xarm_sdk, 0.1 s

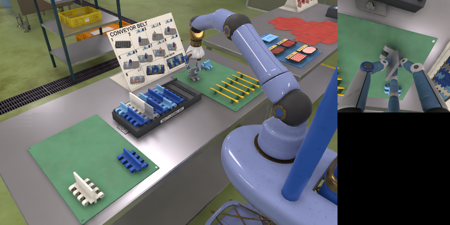R 639 -214 41, 0 0 -100, 95 -30 0, 7, tips 0 -13 147, 8 6 147, -10 6 147. Base. Camera -137 717 725, 56 -54 -62, -69 -72 0
arm.set_servo_cartesian([638.5, -214.1, 40.6, 179.7, 0.2, 72.5])
arm.set_gripper_position(43)
arm.move_thumb(0.0, -13.5, 146.8)
arm.move_index(7.9, 5.6, 146.7)
arm.move_middle(-9.9, 6.3, 146.9)
base.move(0.0, 0.0, 0.0)

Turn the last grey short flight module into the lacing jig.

arm.set_gripper_position(32)
arm.move_thumb(0.0, 7.5, 134.8)
arm.move_index(-13.1, -8.4, 129.7)
arm.move_middle(15.1, -8.8, 127.9)
base.move(0.0, -0.2, 0.0)
